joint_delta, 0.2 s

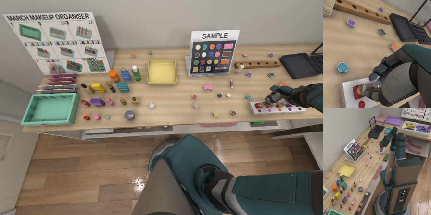R joints -7 8 121 19 1, 535 73 89, -7 0 -100, 99 11 -7, 13, tips 15 33 124, 22 60 125, 4 62 124. Torso joints 480. Base. Head 52 69. Camera -26 217 606, 23 28 -93, 78 -62 0

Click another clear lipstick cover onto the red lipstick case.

R500499498505500488t503521492i499487495m500492497 B500500500
